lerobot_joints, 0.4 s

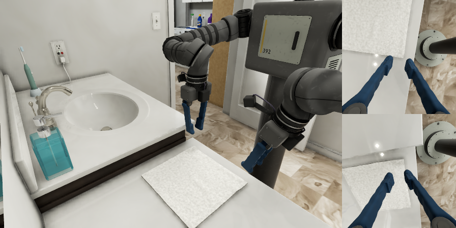R joints 76 17 -80 95 -145 121 118, 499 -3 919, 0 0 -100, -99 -12 0, 26. L joints 74 62 -81 115 -113 85 -58, 470 225 917, 4 -34 -94, -99 -12 0, 30. Camera 873 480 1301, -44 -76 -47, -86 51 -3
{"right_j1.pos": 75.8, "right_j2.pos": 16.5, "right_j3.pos": -79.5, "right_j4.pos": 95.0, "right_j5.pos": -144.5, "right_j6.pos": 120.5, "right_j7.pos": 118.2, "right_grip.pos": 21, "left_j1.pos": 74.0, "left_j2.pos": 62.3, "left_j3.pos": -81.0, "left_j4.pos": 114.7, "left_j5.pos": -112.8, "left_j6.pos": 84.8, "left_j7.pos": -57.6, "left_grip.pos": 24}

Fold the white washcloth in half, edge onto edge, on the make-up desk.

{"right_j1.pos": 72.4, "right_j2.pos": 17.6, "right_j3.pos": -82.1, "right_j4.pos": 95.6, "right_j5.pos": -145.1, "right_j6.pos": 115.4, "right_j7.pos": 120.8, "right_grip.pos": 21, "left_j1.pos": 69.7, "left_j2.pos": 60.7, "left_j3.pos": -82.5, "left_j4.pos": 114.7, "left_j5.pos": -115.8, "left_j6.pos": 80.0, "left_j7.pos": -54.4, "left_grip.pos": 21}
